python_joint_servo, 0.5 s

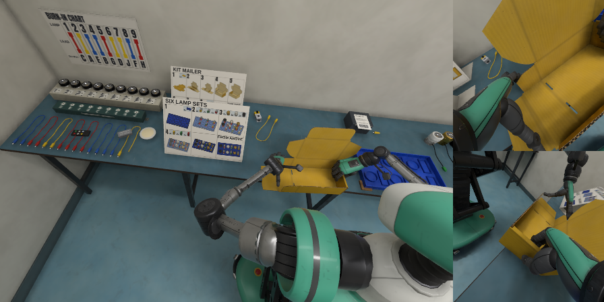R joints 53 38 -60 71 98 -75 -84, 485 -158 835, 0 1 -100, -23 97 1, 3, tips 18 41 122, 22 60 125, 5 58 124, -13 57 121, -28 56 109. L joints 29 50 -48 108 38 -53 47, 469 143 839, -7 -25 -97, -99 12 4, 96, tips 15 36 106, 21 -130 107, 4 -130 108, -13 -131 105, -31 -125 83. Torso joints 314. Base. Camera -83 385 1746, 58 4 -82, 13 -99 5
right.servo_j([0.923, 0.662, -1.048, 1.240, 1.704, -1.316, -1.463])
right.gripper.move(0.003)
right.move_thumb(0.018, 0.041, 0.122)
right.move_index(0.022, 0.060, 0.125)
right.move_middle(0.005, 0.058, 0.124)
right.move_ring(-0.013, 0.057, 0.121)
right.move_little(-0.028, 0.056, 0.109)
left.servo_j([0.498, 0.873, -0.842, 1.892, 0.666, -0.917, 0.822])
left.gripper.move(0.096)
left.move_thumb(0.015, 0.036, 0.106)
left.move_index(0.021, -0.130, 0.107)
left.move_middle(0.004, -0.130, 0.108)
left.move_ring(-0.013, -0.131, 0.105)
left.move_little(-0.031, -0.125, 0.083)
torso.move(0.314)
base.move(0.000, 0.000, 0.000)

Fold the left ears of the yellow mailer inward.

right.servo_j([0.919, 0.651, -1.054, 1.217, 1.697, -1.310, -1.475])
right.gripper.move(0.001)
right.move_thumb(0.019, 0.067, 0.109)
right.move_index(0.020, 0.041, 0.118)
right.move_middle(0.005, 0.052, 0.122)
right.move_ring(-0.012, 0.054, 0.120)
right.move_little(-0.027, 0.056, 0.110)
left.servo_j([0.423, 0.870, -0.828, 1.984, 0.520, -0.967, 0.980])
left.move_ring(-0.013, -0.131, 0.104)
left.move_little(-0.030, -0.125, 0.084)
